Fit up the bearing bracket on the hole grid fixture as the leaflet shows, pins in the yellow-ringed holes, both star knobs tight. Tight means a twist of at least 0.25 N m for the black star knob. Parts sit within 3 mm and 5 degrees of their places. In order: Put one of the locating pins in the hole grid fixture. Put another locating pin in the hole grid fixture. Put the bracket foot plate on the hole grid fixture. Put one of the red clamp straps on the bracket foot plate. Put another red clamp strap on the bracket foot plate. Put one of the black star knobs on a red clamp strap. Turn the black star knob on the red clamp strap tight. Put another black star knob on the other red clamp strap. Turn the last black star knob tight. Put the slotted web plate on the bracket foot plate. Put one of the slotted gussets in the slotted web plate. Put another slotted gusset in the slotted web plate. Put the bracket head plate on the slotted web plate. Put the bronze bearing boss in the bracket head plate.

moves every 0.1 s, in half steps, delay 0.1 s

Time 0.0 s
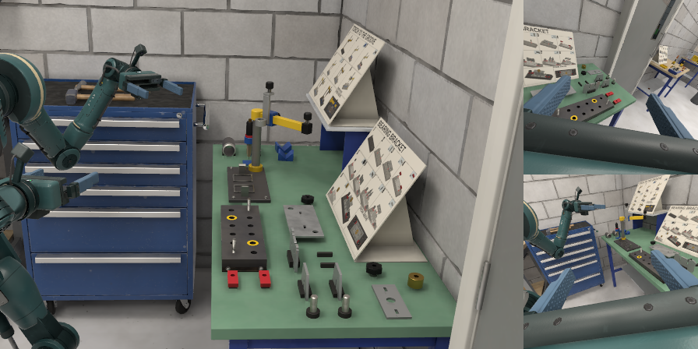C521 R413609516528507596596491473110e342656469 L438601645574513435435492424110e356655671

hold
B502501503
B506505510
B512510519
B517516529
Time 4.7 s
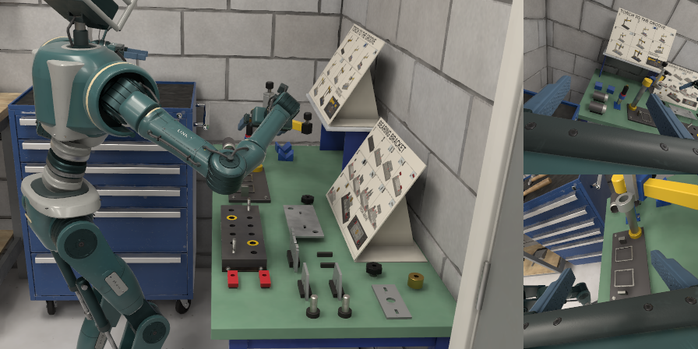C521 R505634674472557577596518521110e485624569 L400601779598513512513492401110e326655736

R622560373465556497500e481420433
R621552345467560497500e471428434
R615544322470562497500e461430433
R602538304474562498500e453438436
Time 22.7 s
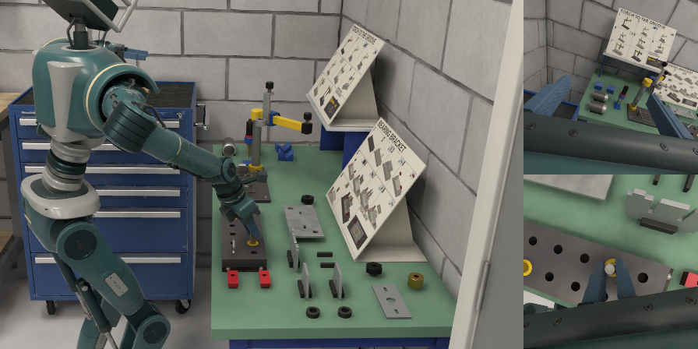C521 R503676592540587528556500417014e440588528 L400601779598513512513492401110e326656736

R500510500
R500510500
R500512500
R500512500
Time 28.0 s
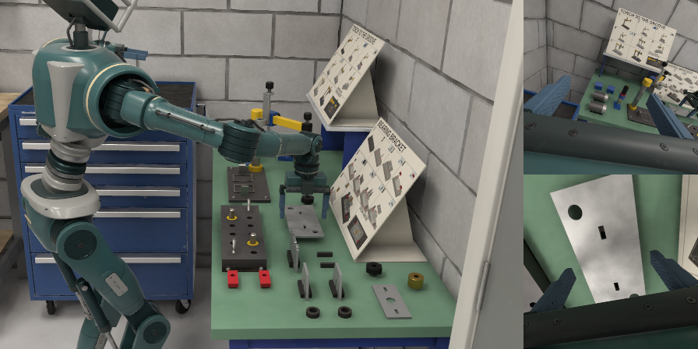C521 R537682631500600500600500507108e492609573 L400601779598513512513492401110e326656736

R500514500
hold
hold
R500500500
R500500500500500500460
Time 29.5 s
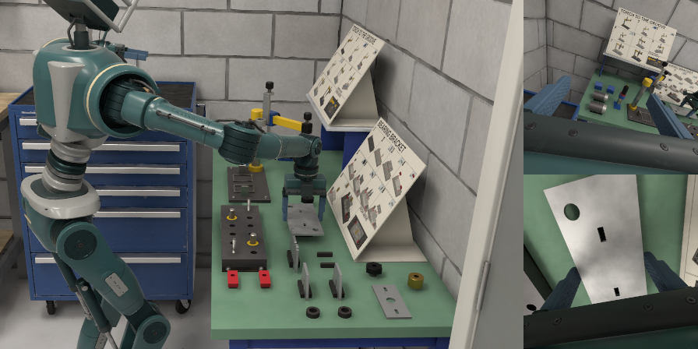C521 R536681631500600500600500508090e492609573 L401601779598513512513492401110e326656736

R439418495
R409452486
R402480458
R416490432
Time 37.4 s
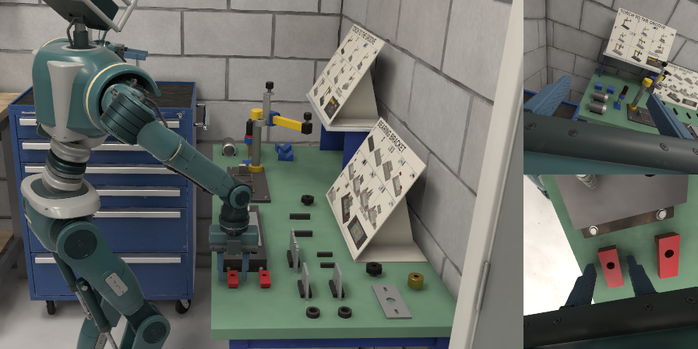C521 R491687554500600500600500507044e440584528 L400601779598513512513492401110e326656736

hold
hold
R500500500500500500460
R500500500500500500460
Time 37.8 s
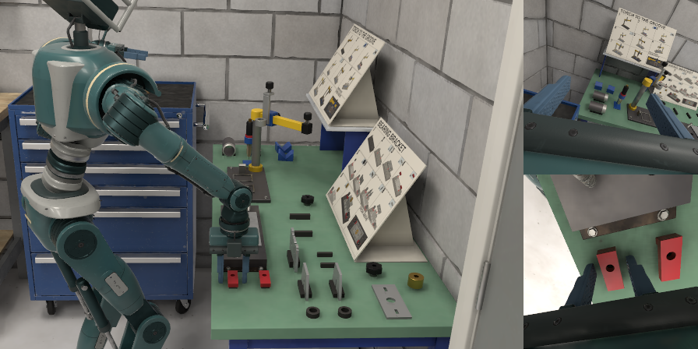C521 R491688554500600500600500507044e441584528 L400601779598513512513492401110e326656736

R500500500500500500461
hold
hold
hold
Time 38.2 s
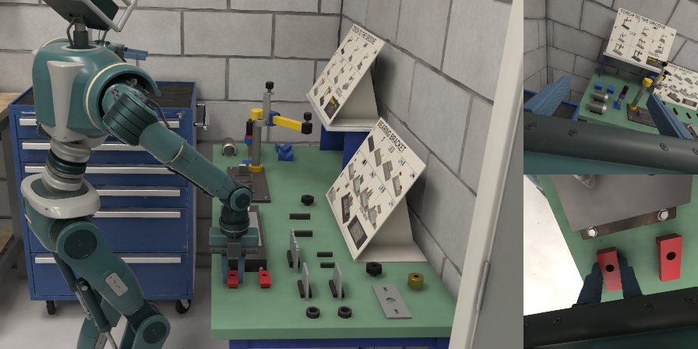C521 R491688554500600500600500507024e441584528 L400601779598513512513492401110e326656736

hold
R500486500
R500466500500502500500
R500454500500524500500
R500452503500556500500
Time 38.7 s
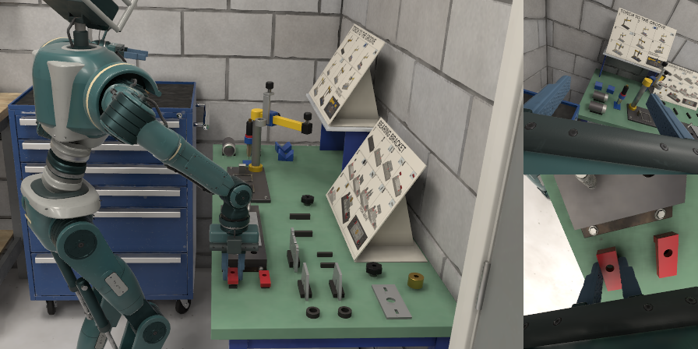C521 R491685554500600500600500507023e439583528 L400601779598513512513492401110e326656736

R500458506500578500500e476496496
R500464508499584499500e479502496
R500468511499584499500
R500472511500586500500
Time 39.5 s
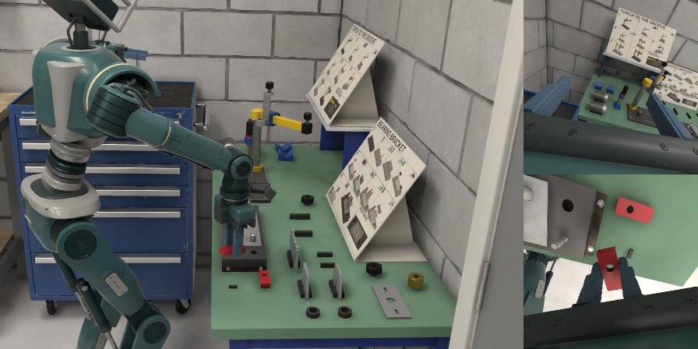C521 R491671558500600500548500412023e433581527 L400601779598513512513492401110e326656736

R499490527499586499500e506504500
R498492528500586500500
R499496527500586500500
R498498528500584500500
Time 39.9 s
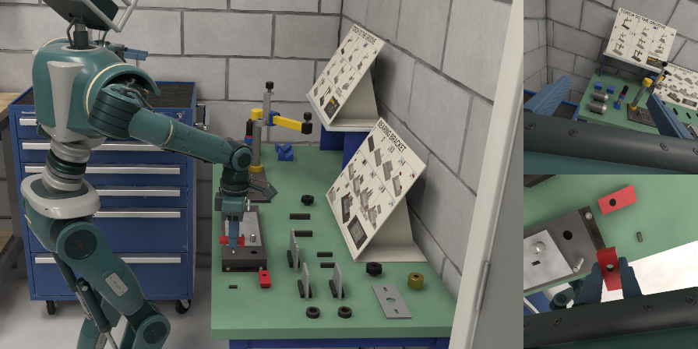C521 R491668563500600500495500400023e434582527 L400601779598513512513492401110e326656736

R500500530500584500500
R500500530500586500500e516510501
R498500531500586500500e516514501
R498502534499586499500e520512502
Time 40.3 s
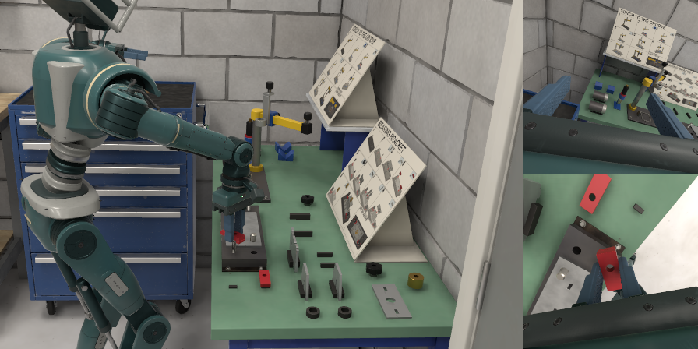C521 R491668570500600500431500427023e437582528 L400601779598513512513492401110e326656736

R498506534499584499500e520512502
R500510533500580500500
R499508524501558499500
R499504513500528500500
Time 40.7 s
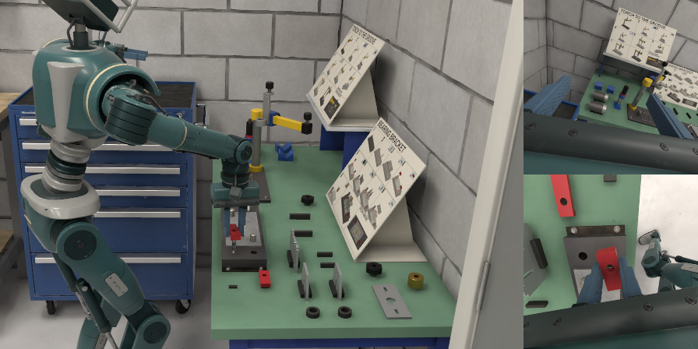C521 R490669576500600499404500473023e442585528 L400601779598513512513492401110e326656736

hold
hold
hold
R501500499
R504504498501500499500
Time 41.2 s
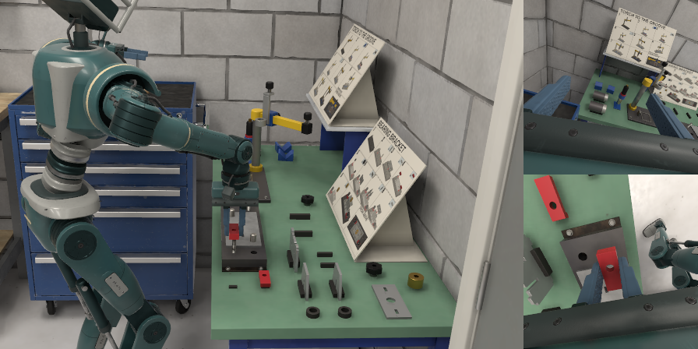C521 R490670579500600500400500492023e443586529 L400601779598513512513492401110e326656736

R503508500
R500510500
R500512500
R500512500
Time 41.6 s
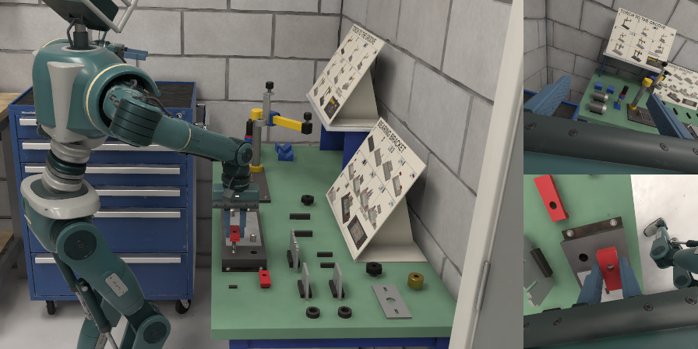C521 R491672579500600500400500492023e443586529 L400601779598513512513492401110e326656736

R500510500
R500510500
R500510500
R500512500
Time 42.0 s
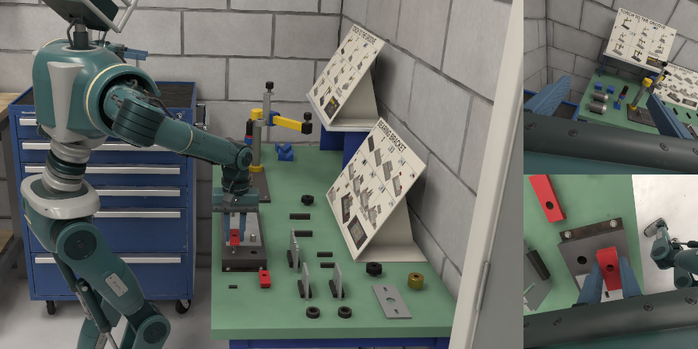C521 R491674579500600500400500492023e445586529 L400601779598513512513492401110e326656736

R500512500
R500512500
R500510500
R500510500
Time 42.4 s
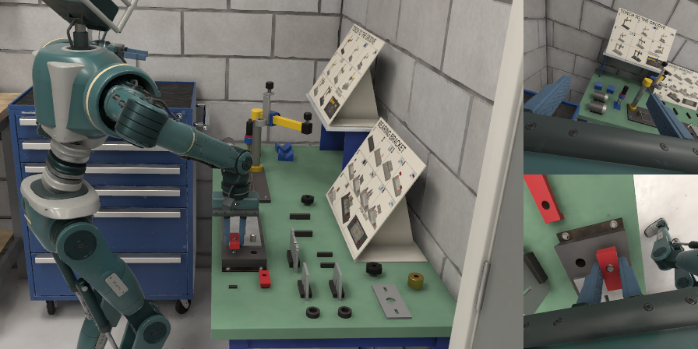C521 R491677579500600500400500492023e446586529 L400601779598513512513492401110e326656736

R500510500
R500512500
R499512499
R499510499
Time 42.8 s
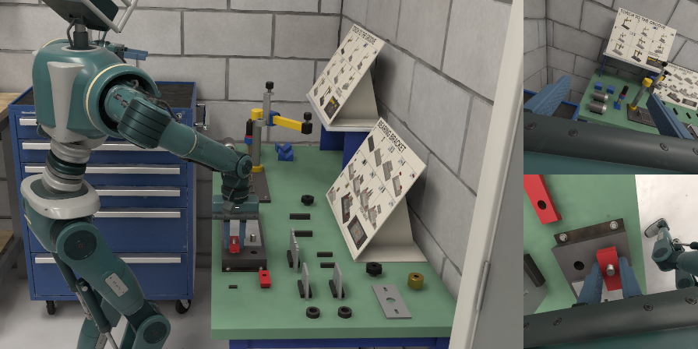C521 R491679579500600500400500492023e447587530 L400601779598513512513492401110e326656736

R501510499
R501510499
R501508499
hold
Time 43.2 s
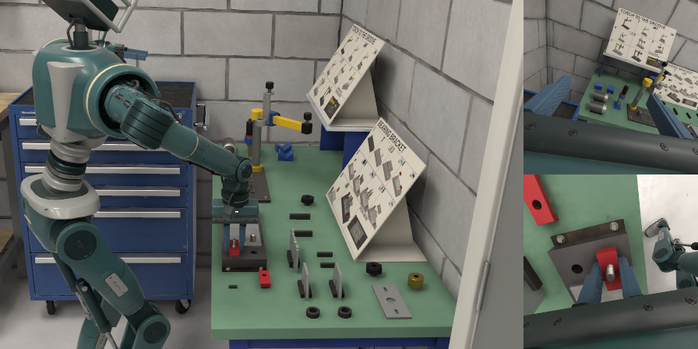C521 R491682579500600501400500492023e449587530 L400601779598513512513492401110e326656736

R500500500
hold
hold
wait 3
R500500500500500500540
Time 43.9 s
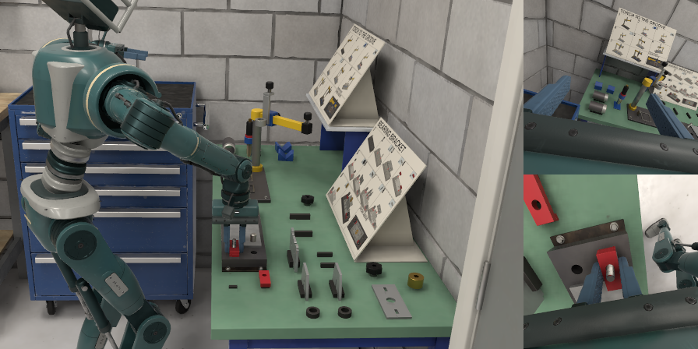C521 R491682579500600501400500492023e449587530 L400601779598513512513492401110e326656736

R499500499500500500540
R499500499500500500540
R500500500500500500539
hold
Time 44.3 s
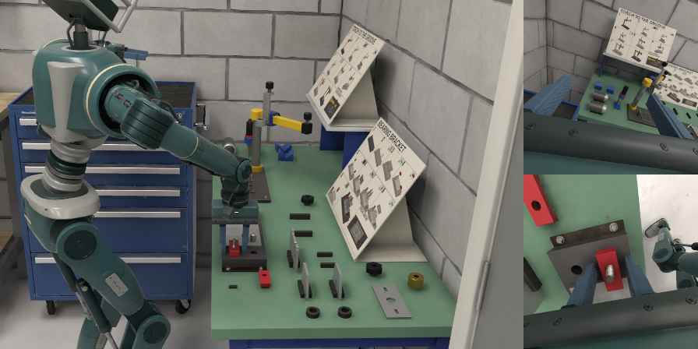C521 R491682579500600501400500492041e448587530 L400601779598513512513492401110e326656736

hold
hold
hold
hold
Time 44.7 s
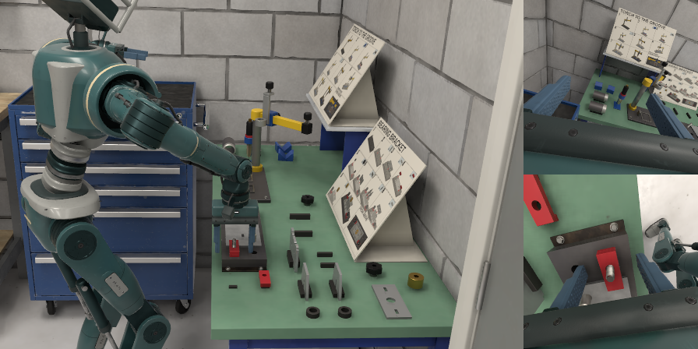C521 R491682579500600501400501493071e449587530 L400601779598513512513492401110e326656736

hold
R500492500
R500472500500498500500
R505458494500488497500
R518458478500466492500
R529468467500446489500
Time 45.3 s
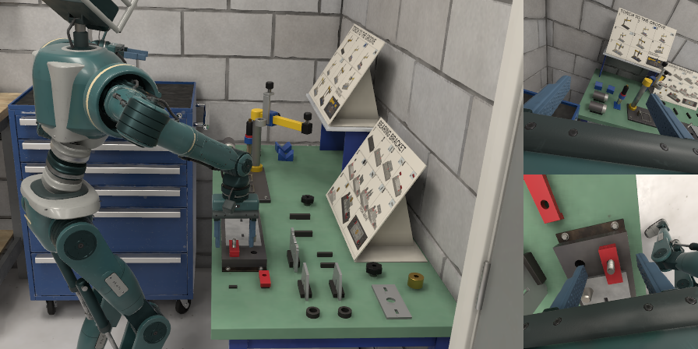C521 R491677578501600501401501489071e446586529 L400601779598513512513492401110e326656736

R533480462498438487500
R531492461495438485500e474494495
R531496461492438485500
R530498462492438485500
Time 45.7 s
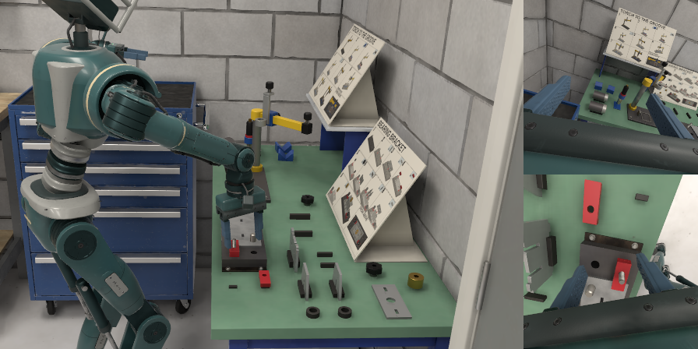C521 R497672571511599501415510449071e440583528 L400601779598513512513492401110e326656736

R529500464491438486500
R530504465490438485500
R530506465487438485500
R529512464485438483500e493502499
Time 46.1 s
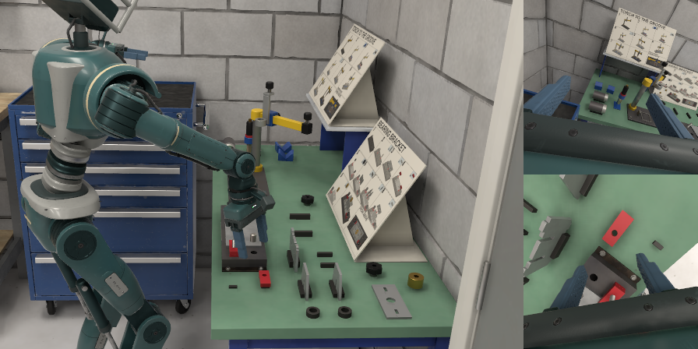C521 R503672564520598502443513419071e437581528 L400601779598513512513492401110e326656736

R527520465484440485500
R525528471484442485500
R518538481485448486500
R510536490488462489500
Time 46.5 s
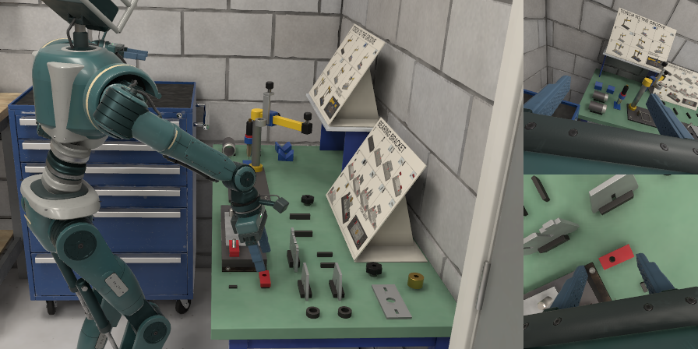C521 R509675556530595503485507401071e437581528 L400601779598513512513492401110e326656736

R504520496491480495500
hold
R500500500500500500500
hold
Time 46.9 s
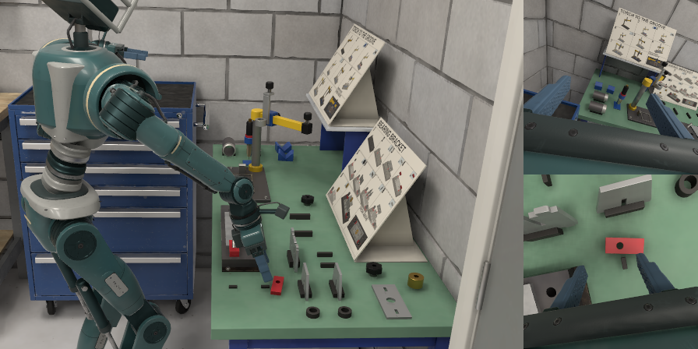C521 R511681554535594503509500400071e439582528 L400601779598513512513492401110e326656736

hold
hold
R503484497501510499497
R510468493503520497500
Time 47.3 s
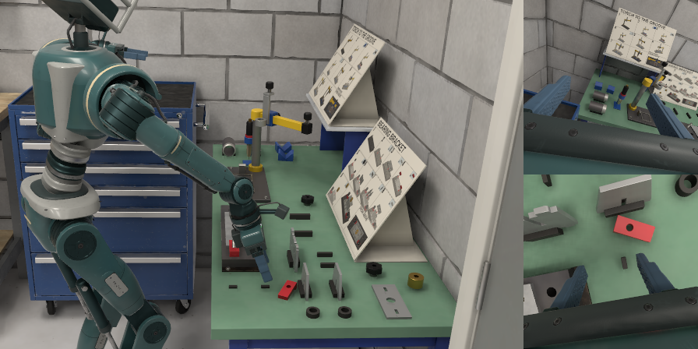C521 R511681554535594503508500400071e439582528 L400601779598513512513492401110e326656736

R525466479505532494500
R543476466510542493500
R551496460510546493500e513522498
R548512463508544491500
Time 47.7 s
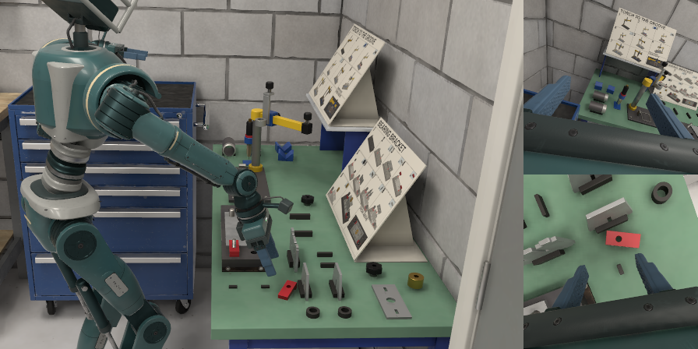C521 R516675550539592499486505401068e437582528 L400601779598513512513492401110e326656736

R533526476507536493500
R517530488505524494500
R505520494
R500506497500504497500
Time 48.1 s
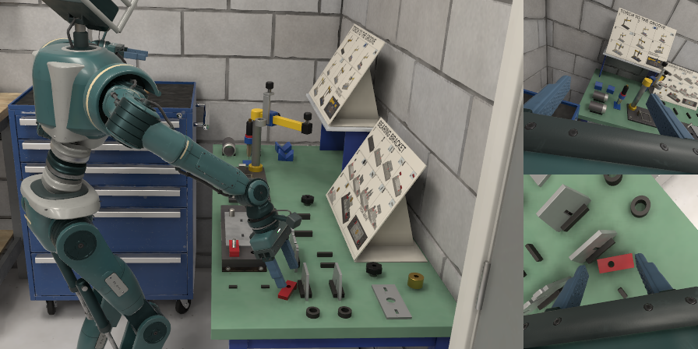C521 R524679545542590494461512409068e442587528 L400601779598513512513492401110e326656736

hold
R500500500500500500500
hold
hold
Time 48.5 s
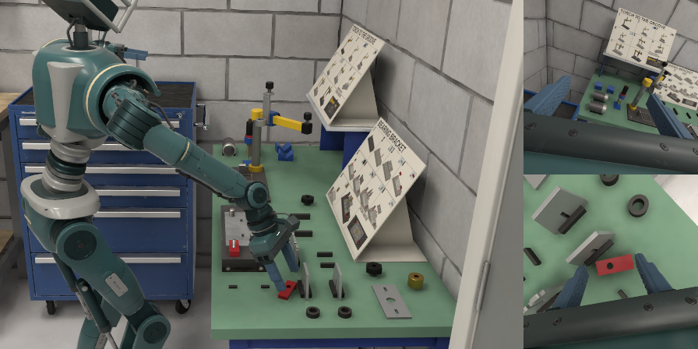C521 R524680544543590493460512409068e443587528 L400601779598513512513492401110e326656736

R504510498500498500500
R506522497
R503528497499498499500
R501526499
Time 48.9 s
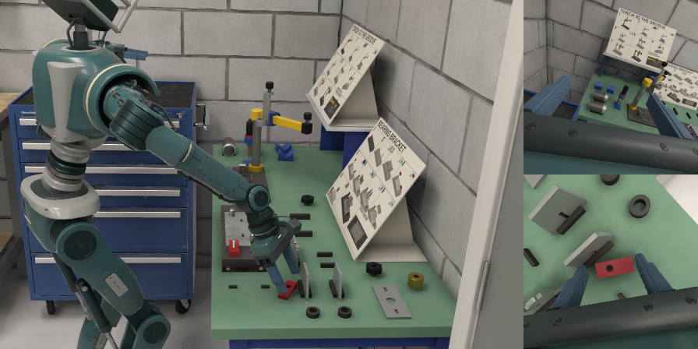C521 R525682544543590494461512409068e444587529 L400601779598513512513492401110e326656736

R500516500
hold
hold
R500500500
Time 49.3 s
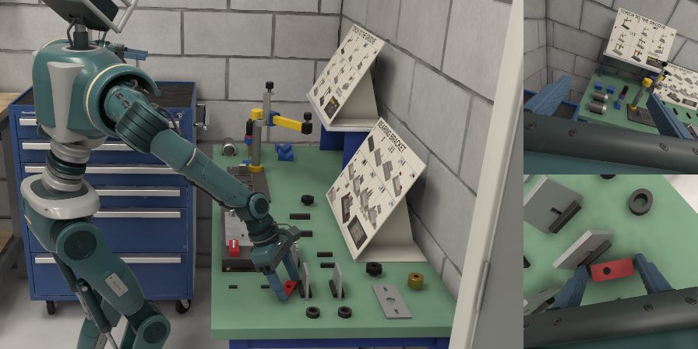C521 R525686544544590493461512409068e446589529 L400601779598513512513492401110e326656736

R500500500500500500460
R500500500500500500460
R500500500500500500460
R500500500500500500490
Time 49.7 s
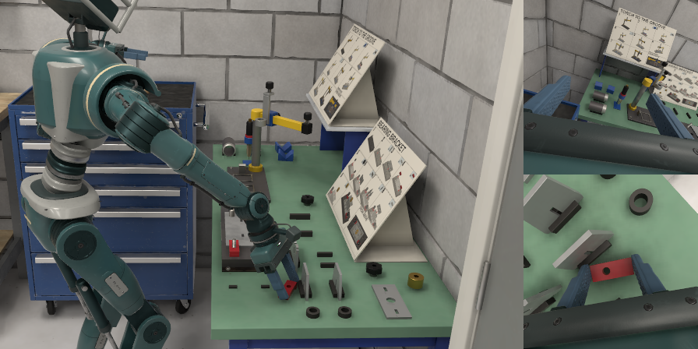C521 R525686544544590493461512409058e446589529 L400601779598513512513492401110e326656736

R500496500500500500490
R500478500500500500490
R499452501
R496426516500496500500
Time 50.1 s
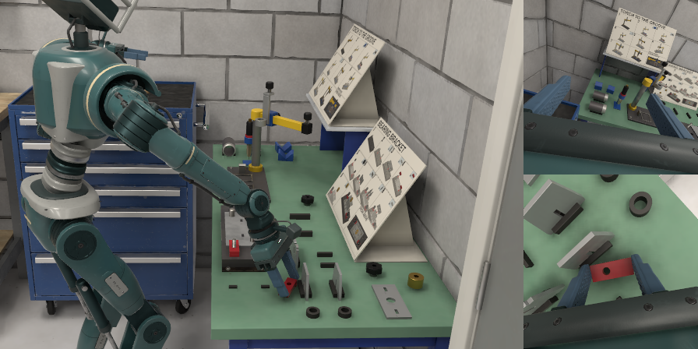C521 R525683544544590493461512409058e445588529 L400601779598513512513492401110e326656736

R491410536499492501500e459484491
R482420568499488501500
R478442597497486500500
R474468613496484502500
